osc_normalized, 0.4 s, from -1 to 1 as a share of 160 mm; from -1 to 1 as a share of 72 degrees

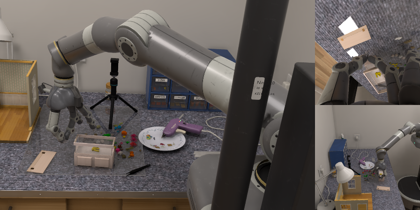R 605 498 95, -3 2 -100, 80 -60 -3, 0, tips 0 -13 175, 30 109 169, 0 11 178, -30 109 168. Camera -558 349 767, 90 -12 -43, -9 -99 8

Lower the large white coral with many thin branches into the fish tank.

[-0.032, -0.158, 0.292, -0.005, -0.005, -0.205, 0.99, 0.000, 0.000, 0.000, 0.000, 0.000, 0.000, 0.000, 0.000, 0.000, 0.000, 0.000, 0.000]
